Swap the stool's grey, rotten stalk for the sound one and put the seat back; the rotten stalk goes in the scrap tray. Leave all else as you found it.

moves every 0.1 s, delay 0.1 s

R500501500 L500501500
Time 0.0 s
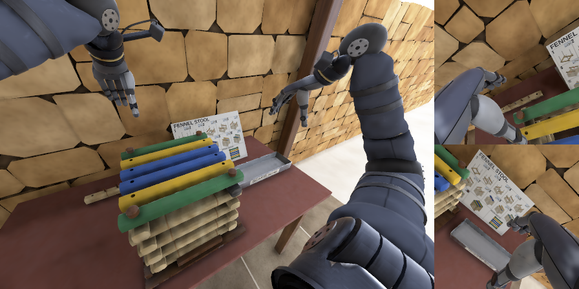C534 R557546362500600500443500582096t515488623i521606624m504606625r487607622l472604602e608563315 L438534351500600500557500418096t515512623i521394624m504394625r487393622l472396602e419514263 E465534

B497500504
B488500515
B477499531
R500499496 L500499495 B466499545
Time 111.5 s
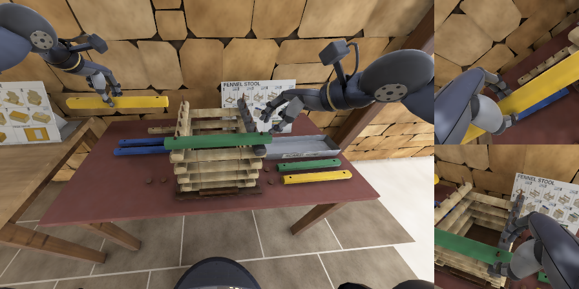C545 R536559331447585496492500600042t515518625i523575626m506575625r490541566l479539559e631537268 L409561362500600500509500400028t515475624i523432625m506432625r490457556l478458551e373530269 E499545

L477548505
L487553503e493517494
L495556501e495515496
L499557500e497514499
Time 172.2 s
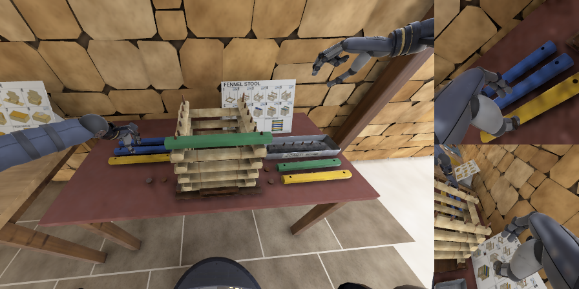C545 R582540367460589521421455541044t515518624i524576625m507576625r490540566l479539559e626542279 L406620364500600500509500400042t515482625i524425625m506425626r490460566l479461559e370552272 E499545

L500521500e502502505
L500510500e502501503
hold
hold
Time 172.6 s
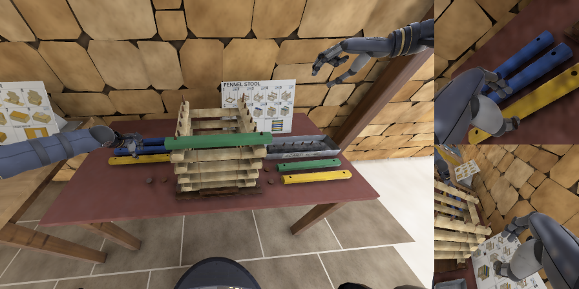C545 R582541367460589521421455541044t515518624i524576625m507576625r490540566l479539559e626542279 L406626365500600500509500400042t515482625i524425625m506425626r490460566l479461559e371553273 E499545

hold
L500506501
L500513501
L501520501
L501523501
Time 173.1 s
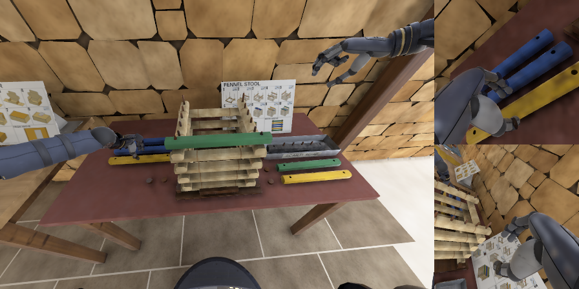C545 R582541367460589521421455541044t515518624i524576625m507576625r490540566l479539559e626542279 L406630365500600500509500400042t515482625i524425625m506425626r490460566l479461559e372555274 E499545

L500520500
L499513500t500495500i500503501m500505500
L500507500t500488500i500511501m500512500
L500504500t500488500i500512500m500513500
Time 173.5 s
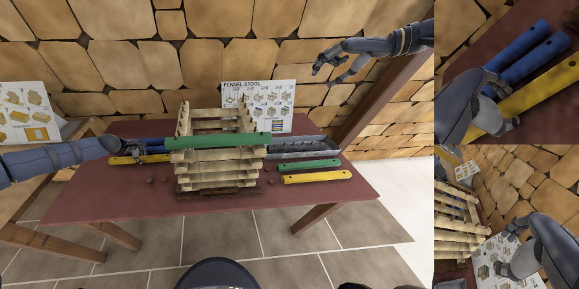C545 R582541367460589521421455541044t515518624i524576625m507576625r490540566l479539559e626542279 L406637365500600500509500400037t515479625i524427626m506428626r490460566l479461559e373557275 E499545

Lt500495500i499514499m500510500
Lt501491497i499504498m500503497r500500499l500500499
Lt502480494i498506497m500505496r500500497l500500497
Lt503472491i498508496m499508495
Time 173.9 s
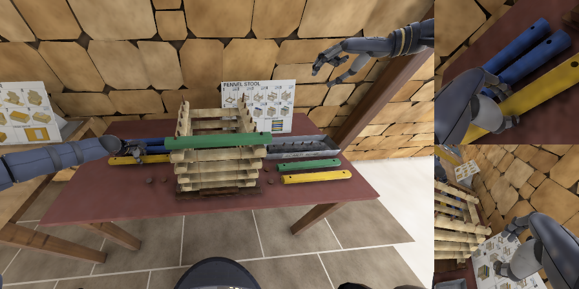C545 R582541367460589521421455541044t515518624i524576625m507576625r490540566l479539559e626542279 L406637365500600500509500400030t515478625i524434626m506433626r490460565l479461559e373557276 E499545

Lt502475493i498510497r500500497l501499497
L500500500i498513497m499512496r500500497
L500496500l501499498
L500491500r500500497l500500498
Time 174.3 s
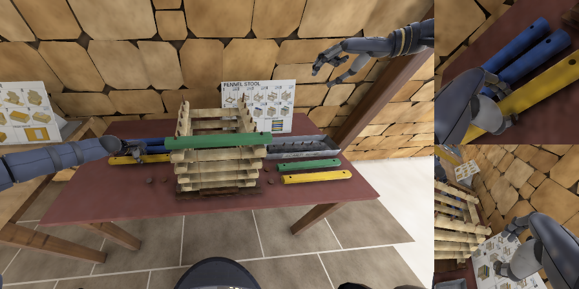C545 R582541367460589521421455541044t515518624i524576625m507576625r490540566l479539559e626542279 L407637365500600500509500400028t515475624i523432626m506432625r490460561l479460555e373557275 E499545

L500483500
L499479500r500499497l500500498
L500482500
L500488500
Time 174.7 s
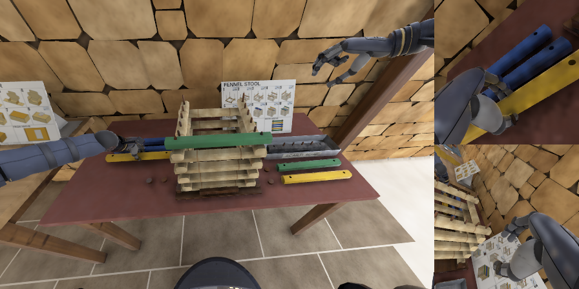C545 R582541367460589521421455541044t515518624i524576625m507576625r490540566l479539559e626542279 L406629365500600500509500400028t515476624i523432626m506432625r490459558l479460553e371554274 E499545

L500494500r500499498l500499499
L500498501
hold
Lr500498499l500499499
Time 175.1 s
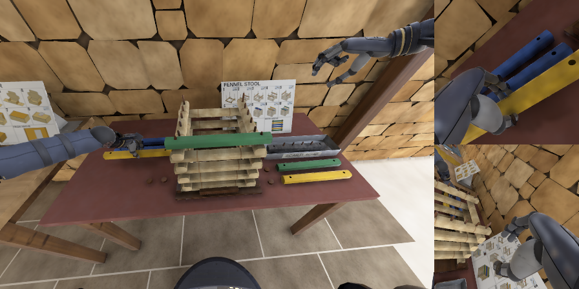C545 R582541367460589521421455541044t515518624i524576625m507576625r490540566l479539559e627542279 L406627365500600500509500400028t515476624i523432626m506432625r490458556l478459552e371554273 E499545

L500500499
L500494500e500494501
L500485500
L500470500
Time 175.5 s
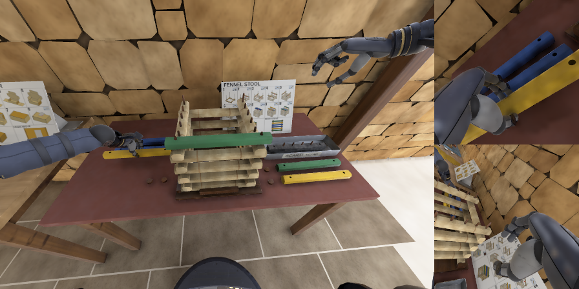C545 R582541367460589521421455541044t515518624i524576625m507576625r490540566l479539559e627542278 L407624365500600500509500400028t515476624i523432626m506432625r490457556l478458551e371552273 E499545

L500458499
L500449500
L501446500
L500445500e500483497
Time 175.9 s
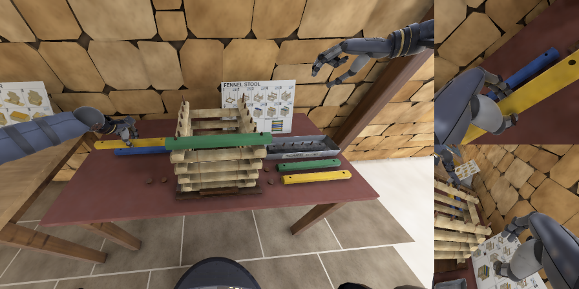C545 R582541367460589521421455541044t515518624i524576625m507576625r490540566l479539559e627542278 L407603365500600501509501400028t515476624i523432626m506432625r490457556l478458551e370547270 E499545

L500445500e501481498
L500445500e503482501
L502445500e504484503
L507446498e506482505
